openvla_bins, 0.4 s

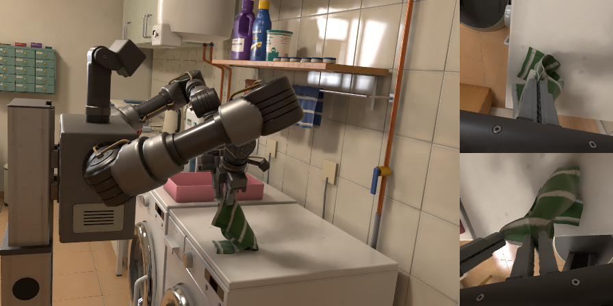R -3 134 1306, -12 79 60, 29 61 -74, 8. L -34 124 1385, 6 100 -4, 93 -4 37, 2. Base. Camera 1375, 8 -98 -18

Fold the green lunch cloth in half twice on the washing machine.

127 128 137 128 128 128 11 127 128 137 128 128 128 11 128 128 128
